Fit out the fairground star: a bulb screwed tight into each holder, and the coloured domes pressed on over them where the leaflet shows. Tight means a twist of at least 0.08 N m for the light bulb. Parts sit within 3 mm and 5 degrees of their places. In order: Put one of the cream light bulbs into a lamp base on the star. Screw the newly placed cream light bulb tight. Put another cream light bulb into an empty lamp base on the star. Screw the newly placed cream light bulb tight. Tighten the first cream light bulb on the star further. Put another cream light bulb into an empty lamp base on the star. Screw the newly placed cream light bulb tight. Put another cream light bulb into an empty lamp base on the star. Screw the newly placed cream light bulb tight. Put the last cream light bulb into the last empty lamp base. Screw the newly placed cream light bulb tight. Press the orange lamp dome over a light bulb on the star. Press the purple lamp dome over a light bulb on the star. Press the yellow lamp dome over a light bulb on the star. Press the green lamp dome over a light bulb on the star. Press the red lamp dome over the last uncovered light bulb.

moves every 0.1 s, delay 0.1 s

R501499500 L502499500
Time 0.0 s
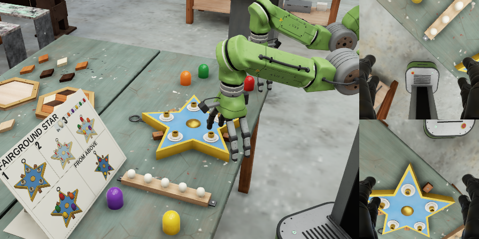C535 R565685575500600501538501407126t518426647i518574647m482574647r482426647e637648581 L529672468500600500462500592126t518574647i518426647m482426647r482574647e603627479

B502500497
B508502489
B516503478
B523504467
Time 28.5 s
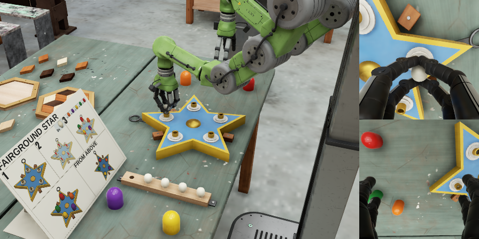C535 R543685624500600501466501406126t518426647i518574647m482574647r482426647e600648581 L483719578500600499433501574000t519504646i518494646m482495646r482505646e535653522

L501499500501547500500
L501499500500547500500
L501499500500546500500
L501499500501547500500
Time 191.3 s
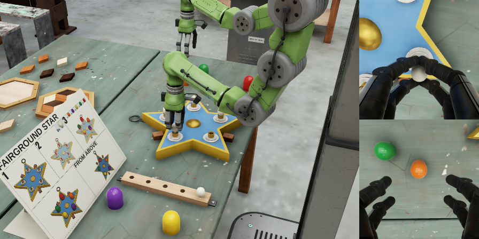C535 R504698665500600501466501406082t518451647i518549647m482549647r482451647e562645614 L492718547501600500451500413000t519504647i518494647m482496646r482506646e552667499

L501500499500551500500
L501499499500551500500
L501500499501551500500
L501500499501551500500
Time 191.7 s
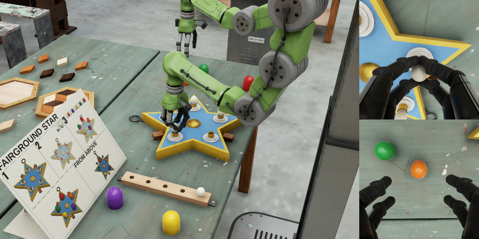C535 R504698665500600501466501406082t518451647i518549647m482549647r482451647e562645614 L492718547500600500407500464000t519504647i518494647m482496646r482506646e552667499

L501499499500552500500
L501500499500552500500
L501500499500551501500
L501499499500551501500
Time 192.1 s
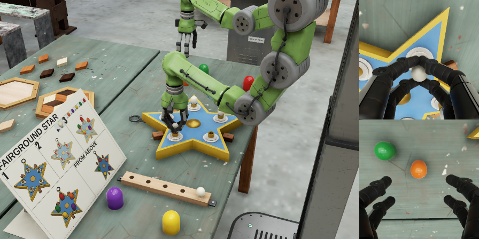C535 R504698665500600501466501406082t518451647i518549647m482549647r482451647e562645614 L492718547500600500408501540000t519504647i518494647m482496646r482506646e552666499

L501499499500552500500
L500499499500552500500
L501499499500551500500
L501499499500551500500
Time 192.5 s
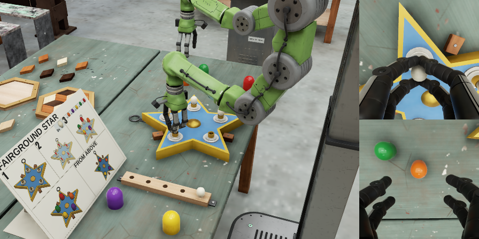C535 R504698665500600501466501406082t518451647i518549647m482549647r482451647e562645614 L492718546500600499463501593000t519504647i518494647m482496646r482506646e552665499

L501500499501552500500
L501500499501552500500
L501499499500551500500
L501499499500551500500
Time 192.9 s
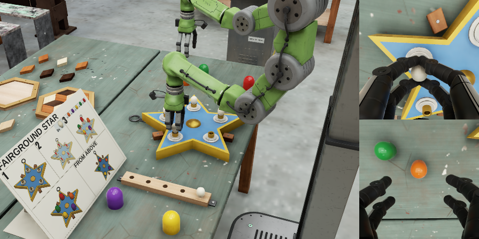C535 R504698665500600501466501406082t518451647i518549647m482549647r482451647e562645614 L492719546500600500540500592000t519504647i518494647m482496646r482506646e552664499

L501499499500549500500
L501499499500538500500
L501499499500525500500
L501499499500513500500t499487493i500521489m500518490r500483491
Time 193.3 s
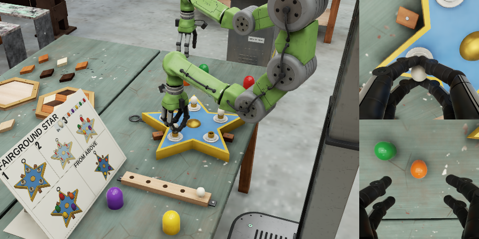C535 R504698665500600501466501406082t518451647i518549647m482549647r482451647e562645614 L492719546500600500588500547000t519504647i518494647m482496646r482506646e552664499

Lt499489494i500518491m500515492r500486493
Lt500487494i500520490m500517491r500484492
Lt500485492i500523488m500520489r500481490
Li500524487m500522488r500479489
Lt500491494i500516491m500513492r500487493
Lt500505498i500499497m500497498r500502498
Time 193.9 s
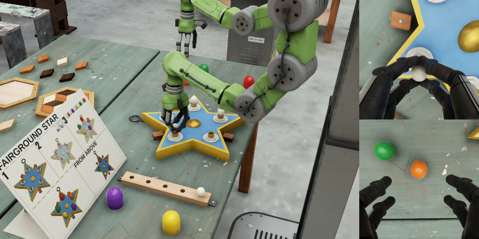C535 R504698665500600501466501406082t518451647i518549647m482549647r482451647e562645614 L492719546500600500590500544000t519504647i518494647m482496646r482506646e552664499

Lt500514500i500488499m500486500r500512500
Lt499514501i500486500m500485501r500513501
Li500486501
Li500493501r500506501
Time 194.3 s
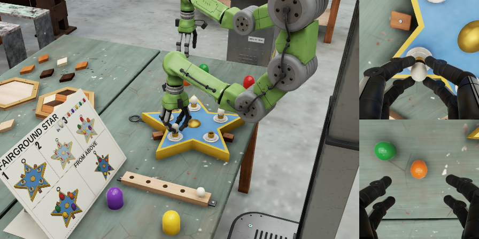C535 R504698665500600501466501406082t518451647i518549647m482549647r482451647e562645614 L492718546500600500590500544020t518518647i518482646m482482646r482517646e552664499

hold
L500500499501498500500
L500500499501490500500
L500499499500480500500i500501500
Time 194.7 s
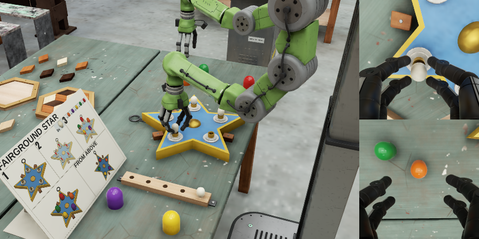C535 R504698665500600501466501406082t518451647i518549647m482549647r482451647e561645614 L492719546500600500587500550024t518520647i518479647m482480647r482520646e552664499

L501499499500465500500
L501499499500453500500
L500499499500448500500
L500500499500446500500
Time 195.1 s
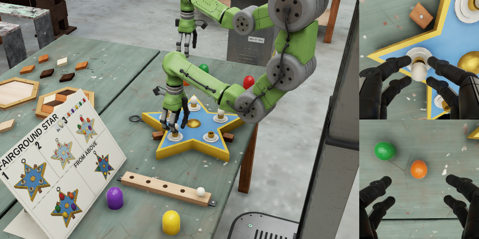C535 R504698665500600501466501406082t518451647i518549647m482549647r482451647e562645614 L492718546500600500539500592023t518520647i518480647m482480647r482520646e552664499

L501500499500446500500
L501499499500446500500
L501499499500446500500
L501499499500446500500
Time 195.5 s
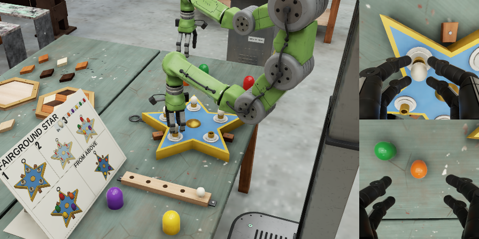C535 R504698665500600501466501406082t518451647i518549647m482549647r482451647e562645614 L492718547500600500450500587023t518520647i518480647m482480647r482520646e552665499

L501500498500446500500e499505501
L500500498500446500500
L500499499500446500500
L501499500500446500500
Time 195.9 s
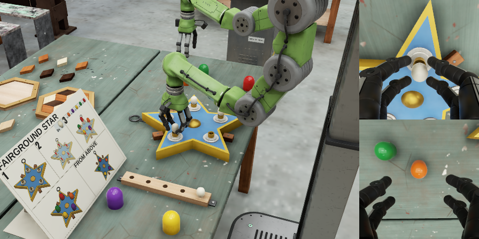C535 R504698665500600501466501406082t518451647i518549647m482549647r482451647e561645614 L492718547500600500405500532023t518520647i518480647m482480647r482520646e552667499

L501500499500446500500
L501500499500446500500
L501499499500447500500
L501499499500446500500
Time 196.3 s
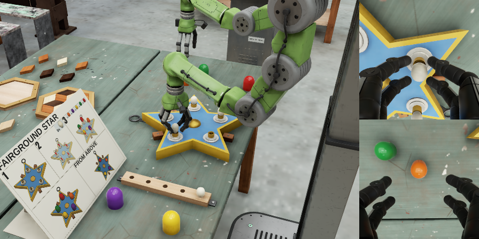C535 R504698665500600501466501406082t518451647i518549647m482549647r482451647e561645615 L492718547500600500417500444023t518520647i518480647m482480647r482520646e553667499

L500499499500446500500
L500500499500446499500
L501500499500446500500
L501499499500446500500
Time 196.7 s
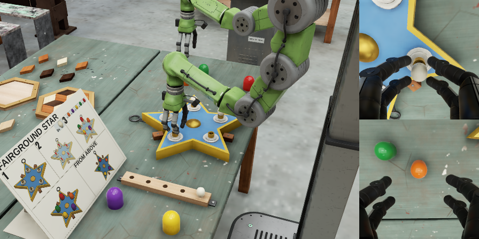C535 R504698665500600501466501406082t518451647i518549647m482549647r482451647e561645615 L492719547500600500485500401023t518520647i518480647m482480647r482520646e552668499

L501499499500446500500
L500499499500446500500
L501500499501446500500
L501500498501446500500
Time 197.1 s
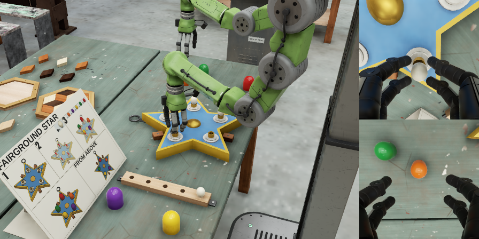C535 R504698665500600501466501406082t518451647i518549647m482549647r482451647e561645614 L492719547500600500554500416023t518520647i518480647m482480647r482520646e552668499

L500499499500446500500
L500499499500449500500
L501500499500460500500
L501500499500473500500
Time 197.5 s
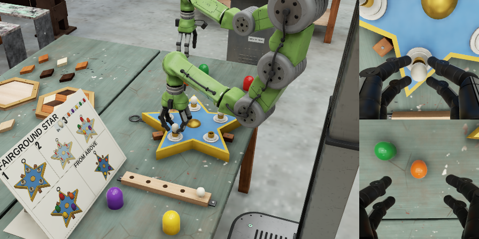C535 R504698665500600501466501406082t518451647i518549647m482549647r482451647e561645614 L492719546500600500597500474023t518520647i518480647m482480647r482520646e552668499

L501499499500486500500
hold
hold
L501500499500500500500
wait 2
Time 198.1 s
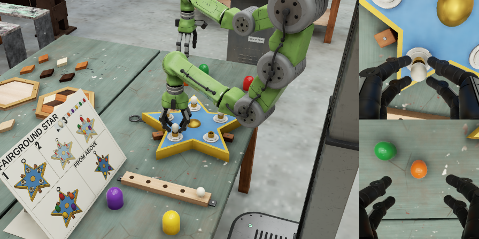C535 R504698665500600501466501406082t518451647i518549647m482549647r482451647e561645614 L492719546500600500599500486023t518520647i518480647m482480647r482520646e552668499

Lt500496500i500503500m500503500r500497500
Lt500494500i500505500m500505500r500495500
Lt500494500i500505500m500505500
Lt500494500i500505500m500505500r500495500
Lt500494500i500505500m500505500r500495500
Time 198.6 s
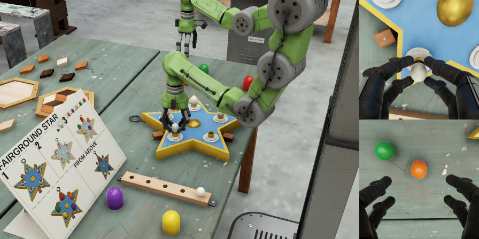C535 R504698665500600501466501406082t518451647i518549647m482549647r482451647e561645615 L492719546500600500599500486011t518513647i518485647m482485647r482515647e552668499

Lt500494500i500505500m500505500r500495500
Lt500494500i500506500m500505500r500495500
Lt500495500i500506500m500505500r500495500
L500499499500501500500i500506500m500505500r500495500
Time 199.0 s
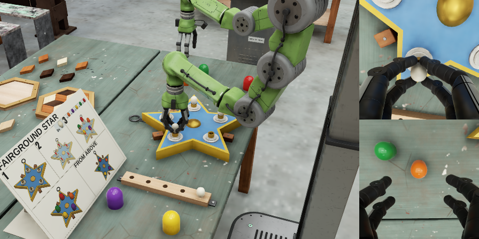C535 R504698665500600501466501406082t518451647i518549647m482549647r482451647e561645615 L492719546500600500599500486000t518506647i518491647m482490647r482510647e552668499

L500499499500508500500m500506500r500495500
L501500499500518500500t500495497i500506497m500506497r500495498
L501500498500532500500t500487494i500516492m500515492r500485493
L501500499501544500500t500486493i500520490m500518491r500482491
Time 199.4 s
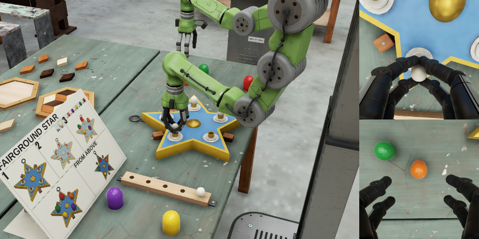C535 R504698665500600501466501406082t518451647i518549647m482549647r482451647e561645615 L492719546500600500591500460000t518504647i518493647m482494646r482506646e552668499

L501499499501550500500i500521489m500518490r500482490
L500499499500551501500t500486492i500523487m500520489r500480489
L500499499500551501500t500484491i500525486m500522487r500478487
L501499499500551500500i500526485m500523487r500477487
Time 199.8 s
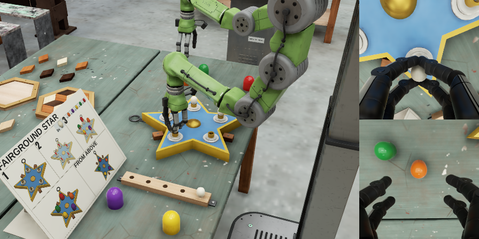C535 R504698665500600501466501406082t518451647i518549647m482549647r482451647e561645614 L492719547500600500529500404000t519503646i518493647m482495646r482505646e552668499

L501499499500551500500t500484491
L501499499500551500500
L501499499500550500500
L501499499500550500500
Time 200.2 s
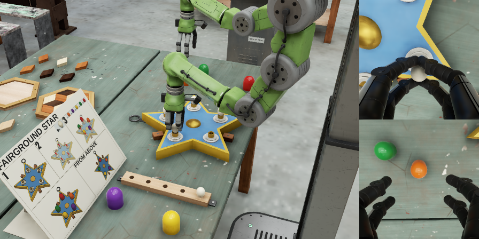C535 R504698665500600501466501406082t518451647i518549647m482549647r482451647e561645614 L492719547500600500454500411000t519503646i518493647m482495646r482505646e552667499

L501499499500551500500
L501500499500551500500
L501500499500551500500
L501499499500550500500
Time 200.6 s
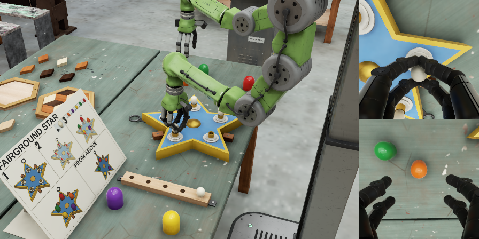C535 R504698665500600501466501406082t518451647i518549647m482549647r482451647e561645614 L492719547500600500409500460000t519503646i518493647m482495646r482505646e552667499

L501499499500550500500
L501499499500551500500e499502501
L501500499501551500500
L501500499501551500500
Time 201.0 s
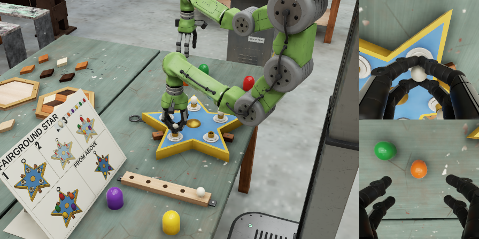C535 R504698665500600501466501406082t518451647i518549647m482549647r482451647e561646615 L492719547500600500406500534000t519503646i518493647m482495646r482505646e552667499

L501499498500551500500
L501499499500550500500
L501500499500550500500
L501499499500551501500
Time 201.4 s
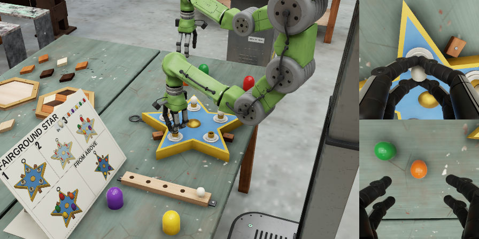C535 R504698665500600501466501406082t518451647i518549647m482549647r482451647e561646615 L492719546500600499456501590000t519503646i518493647m482495646r482505646e552666499

L501499499501551500500
L501500499501550500500
L501500499500551500500
L501499499500551500500e499501501
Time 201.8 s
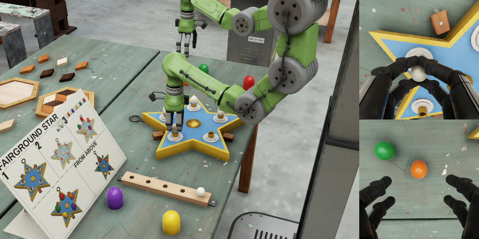C535 R504698665500600501466501406082t518451647i518549647m482549647r482451647e561646615 L492719546500600500532500595000t519503646i518493647m482495646r482505646e552665499

Re499497500 L501500499500551500500
L501500499500548500500e499499500
L501500499500537500500
L501499499500524500500
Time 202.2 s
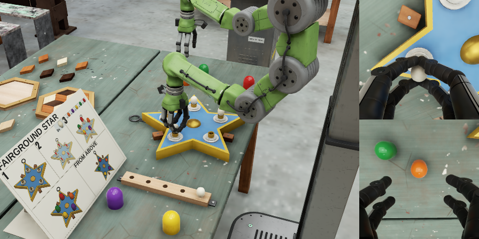C535 R504698665500600501466501406082t518451647i518549647m482549647r482451647e561646615 L492719546500600500585500553000t519503646i518493647m482495646r482505646e552665499

L500499499500513500500
Lt500489494i500519490m500516492r500484492
hold
L501500499
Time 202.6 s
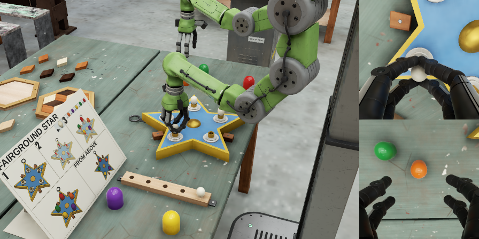C535 R504698665500600501466501406082t518451647i518549647m482549647r482451647e561646615 L492719546500600500590500543000t519504646i518493647m482495646r482506646e552664499

Li500519491r500484492
Lt499495496i500512494m500509495r500491495
Lt499507499i500498498m500496499r500504499
Lt500515501i500488500m500486501r500513501
Lt500514501i500487500m500486501r500513501
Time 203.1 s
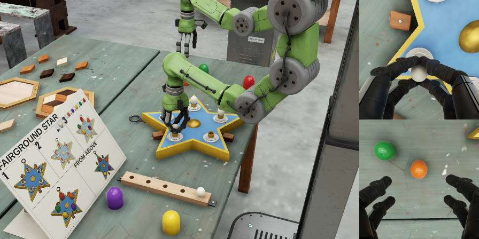C535 R504698665500600501466501406082t518451647i518549647m482549647r482451647e561646615 L492719546500600500590500544002t518510646i518492645m482492645r482509645e552664499

Lt500511501i500487501m500487501r500511501
Lt500504500i500494500m500494500
Lm500498500
L500499499501498500500
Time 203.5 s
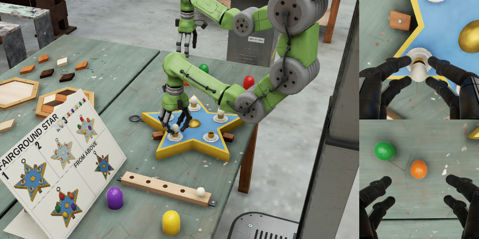C535 R504698665500600501466501406082t518451647i518549647m482549647r482451647e561646615 L492719546500600500590500544024t518520647i518480646m482480646r482520646e552664499

L500499499501491500500
L501499498500480500500
L501499498500465500500
L501499499500452500500
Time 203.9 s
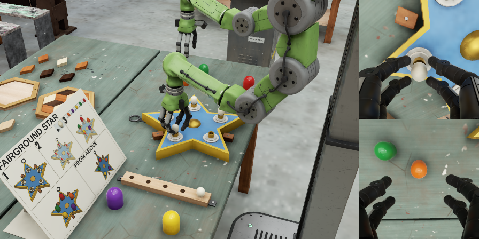C535 R504698665500600501466501406082t518451647i518549647m482549647r482451647e561646615 L492719546500600500572500569024t518520647i518480646m482480646r482520646e552665499

L501500499500447500500
L500499499500446500500
L500500499500446500500
L500500499500446500500
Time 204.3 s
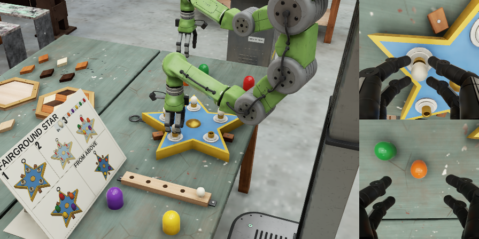C535 R504698665500600501466501406082t518451647i518549647m482549647r482451647e561646615 L492719546500600500500500600024t518520647i518480646m482480646r482520646e552666499

L501499499500446500500
L501499499500446500500
L501499500500446500500
L501500499500446500500
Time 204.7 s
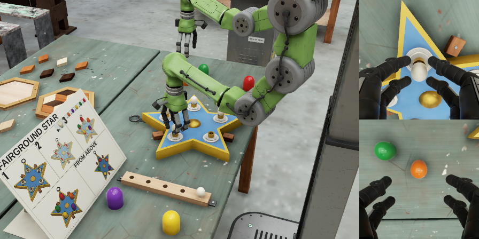C535 R504698665500600501466501406082t518451647i518549647m482549647r482451647e561646615 L492719546500600500426500568024t518520647i518480646m482480646r482520646e552667499

L500499499500446500500
L500500499500446500500
L501500499500446500500
L501499499500446500500
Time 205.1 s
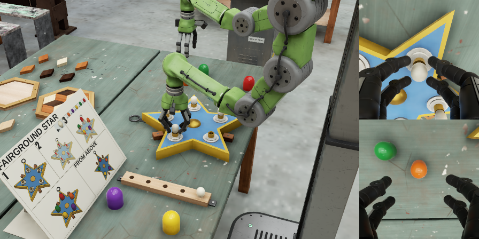C535 R504698665500600501466501406082t518451647i518549647m482549647r482451647e561646615 L492719547500600500402500482024t518520647i518480646m482480646r482520646e552668499

L501499499500446500500
L500499499500446500500
L501500499500446500500
L501500499500446500500
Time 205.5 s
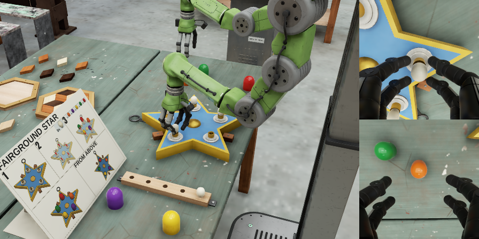C535 R504698665500600501466501406082t518451647i518549647m482549647r482451647e561646615 L492719547500600500447500415024t518520647i518480646m482480646r482520646e552668499

L501499499500446500500
L500499499500446500500
L501500499500446500500
L501500499501446500500
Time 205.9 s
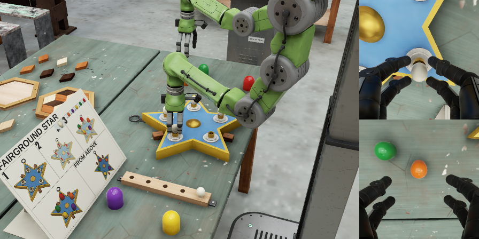C535 R504698665500600501466501406082t518451647i518549647m482549647r482451647e561646615 L492719547500600500516500401024t518520647i518480646m482480646r482520646e552669499

L500499499501446500500
L500499498500446500500
L501499498500446500500
L501500499500448500500
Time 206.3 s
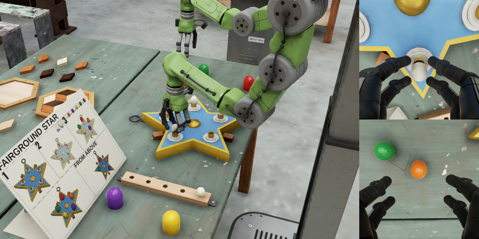C535 R504698665500600501466501406082t518451647i518549647m482549647r482451647e561646615 L492719546500600500588500453024t518520647i518480646m482480646r482520646e552669499

L501499499500459500500
L501499499500473500500
L501499499500486500500
hold
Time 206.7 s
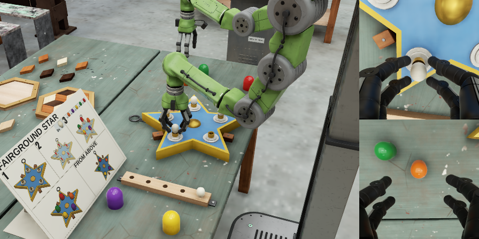C535 R504698665500600501466501406082t518451647i518549647m482549647r482451647e561646615 L492719546500600500599500486024t518520647i518480646m482480646r482520646e552669499

hold
L500500499t500497500i500502500m500502500r500498500
Lt500495500i500504500m500504500r500495500
Lt500495500m500504500
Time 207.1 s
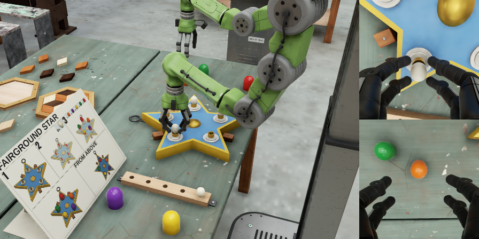C535 R504698665500600501466501406082t518451647i518549647m482549647r482451647e561646615 L492719546500600500599500487019t518517647i518482646m482482646r482517646e552669499

Lt500495500i500504500m500504500r500495500
Lt500495500i500504500m500504500r500495500
Lt500495500i500504500m500504500r500495500
Lt500495500i500504500m500504500r500495500
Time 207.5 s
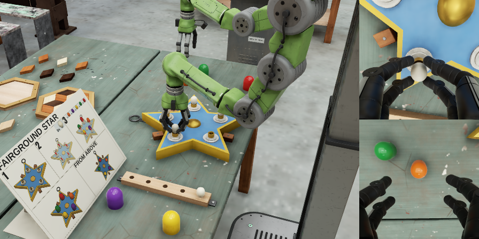C535 R504698665500600501466501406082t518451647i518549647m482549647r482451647e561646615 L492719546500600500599500486009t518512647i518486646m482486646r482513647e552669499

Lt500495500i500504500m500505500r500495500
Lt500495500i500504500r500495500
Lt500495500i500504500m500505500r500495500
L501499499500502500500t500497500i500504500m500505500r500496500
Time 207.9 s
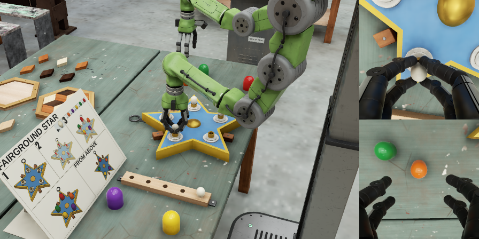C535 R504698665500600501466501406082t518451647i518549647m482549647r482451647e561646615 L492719546500600500599500486000t519506647i518490646m482490647r482507647e552669499

L501499499500508500500i500504500m500505500
L500500499500518500500i500505500m500505500
L500500499501532500500t500495498i500506498m500506497r500493497
L501500499501544500500t500489495i500515493m500515493r500483492
